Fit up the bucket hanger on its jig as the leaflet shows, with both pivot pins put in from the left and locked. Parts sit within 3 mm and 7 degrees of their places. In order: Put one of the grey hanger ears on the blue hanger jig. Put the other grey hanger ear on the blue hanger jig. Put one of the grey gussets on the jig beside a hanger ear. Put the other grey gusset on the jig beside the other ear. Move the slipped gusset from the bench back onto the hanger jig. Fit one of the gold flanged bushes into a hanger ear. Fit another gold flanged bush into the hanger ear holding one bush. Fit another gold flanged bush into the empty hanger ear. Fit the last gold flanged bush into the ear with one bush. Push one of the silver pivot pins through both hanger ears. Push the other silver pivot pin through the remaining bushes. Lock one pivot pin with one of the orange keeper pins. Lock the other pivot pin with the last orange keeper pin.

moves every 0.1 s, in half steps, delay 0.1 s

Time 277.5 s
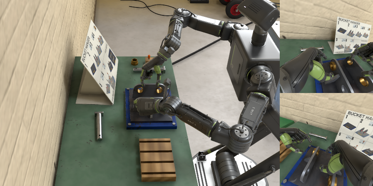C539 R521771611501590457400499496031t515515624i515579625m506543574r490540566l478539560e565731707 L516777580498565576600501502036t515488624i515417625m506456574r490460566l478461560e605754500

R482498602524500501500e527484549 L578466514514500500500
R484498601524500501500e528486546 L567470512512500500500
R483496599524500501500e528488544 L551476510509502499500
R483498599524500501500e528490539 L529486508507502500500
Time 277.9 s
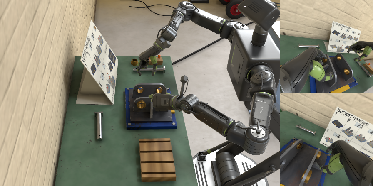C539 R517771634500597474400499496031t515515624i515579625m506543574r490540566l478539560e571727719 L533770583497557582600501503036t515488624i515417625m506456574r490460566l478461560e617750494

R482498602524500501500e529490538
R482498602524500501500 L501498502500500500500
R482498602524500501500
R484500601524500501500
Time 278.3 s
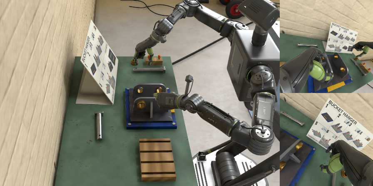C539 R513771656500600492400500496031t515515624i515579625m506543574r490540566l478539560e577725727 L536768583497554584600501503036t515488624i515417625m506456574r490460566l478461560e620749493

R484504601524500501500
R485516598523500502500e525502527
R484528593523500502500e523506525
R484542589523500502500e517514520
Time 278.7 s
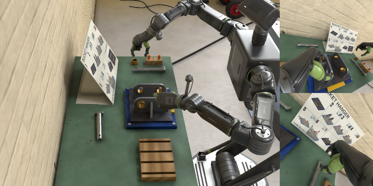C539 R509773679499600510400500496031t515515624i515579625m506543574r490540566l478539560e583726734 L536768583497554584600501503036t515488624i515417625m506456574r490460566l478461560e620749493

R486554585522500500500
R488560581520500501500
R489562576518500503500
R490554566516500502500
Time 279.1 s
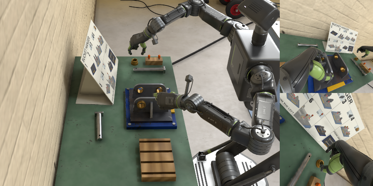C539 R505784698499597526400500495031t515515624i515579625m506543574r490540566l478539560e587730738 L536768583497554584600501503036t515488624i515417625m506456574r490460566l478461560e620749493

R493540548513500501500
R497520525
R501504509
R503498501
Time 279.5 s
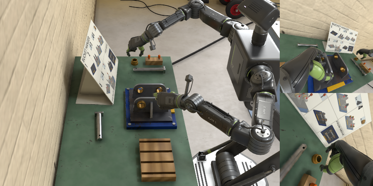C539 R503794710498594534400500495031t515515624i515579625m506543574r490540566l478539560e588734740 L536768583497555584600501503036t515488624i515417625m506456574r490460566l478461560e620749493

hold
L503498501
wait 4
R502496499 L502498499
L501498497
